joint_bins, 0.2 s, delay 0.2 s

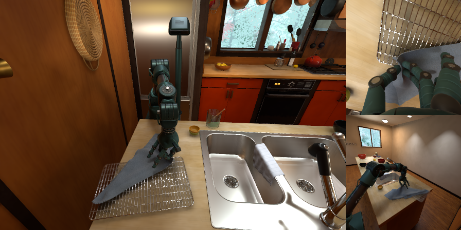R joints -14 38 72 4 69 71, 665 156 985, 1 -2 -100, 51 -86 2, 2, tips 0 -15 145, 35 87 141, 12 5 147, -12 5 146, -35 88 140. Camera 1212 213 1552, -85 -5 -52, -7 100 0

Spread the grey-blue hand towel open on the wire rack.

128 128 128 128 128 128 0 128 128 128 128 126 129 128 128 128 128 128 128 128 131 126
